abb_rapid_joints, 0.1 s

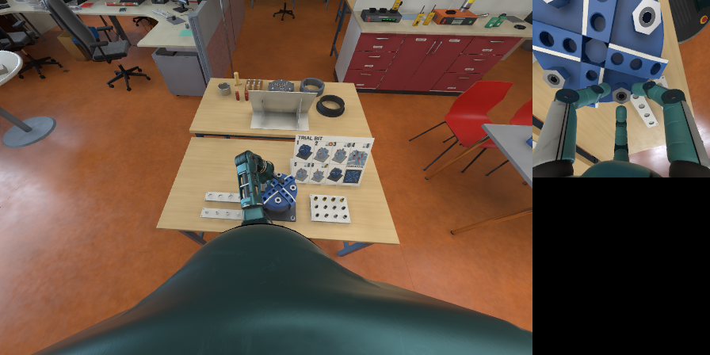R joints -4 22 81 -38 -89 -111, 526 -35 205, -1 0 -100, -36 93 0, 38, tips 0 -27 152, 23 14 152, -24 14 152. Torso joints 841. Camera 99 -6 961, 52 -5 -85, -9 -100 0
MoveAbsJ [-4.3,21.8,81.0,-38.0,-89.5,-111.4], vmax, fine, tool0;
g_MoveTo 37.9;
Set_thumb [0.0,-27.3,152.3];
Set_index [23.5,13.6,152.0];
Set_middle [-23.7,13.7,152.2];
Set_torso [841.1];

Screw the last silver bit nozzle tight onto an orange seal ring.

MoveAbsJ [-3.7,19.6,84.5,-35.3,-84.2,-119.7], vmax, fine, tool0;
g_MoveTo 38.6;
Set_thumb [0.0,-28.3,152.3];
Set_index [23.4,13.9,152.0];
Set_middle [-23.1,13.0,152.2];
